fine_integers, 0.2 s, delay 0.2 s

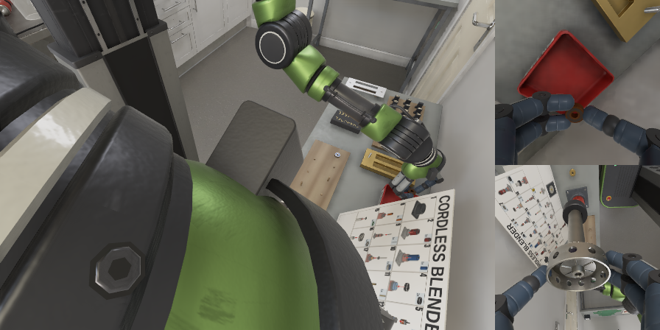R 496 -206 1260, -3 47 -88, -100 -7 0, 60, tips 0 -38 145, 12 39 147, -12 38 147. L 657 301 845, 27 4 -96, 67 72 21, 9, tips 0 13 129, 12 -12 130, -12 -13 130. Base. Camera 521 -265 1434, -38 47 -79, 78 63 0
49625,-20594,125975,-20230,18787,5048,5963,0,-3848,14503,1151,3875,14668,-1152,3775,14665,65652,30061,84458,10851,26854,1981,888,0,1345,12933,1151,-1188,12995,-1152,-1318,13039,0,0,0

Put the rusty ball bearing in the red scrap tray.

49667,-20597,126026,-20229,18788,5055,4486,0,-1656,14040,1152,1997,14370,-1151,1805,14319,66386,30298,78913,10847,26858,1965,0,0,938,12690,1151,-809,12823,-1151,-862,12807,-16,2,-3
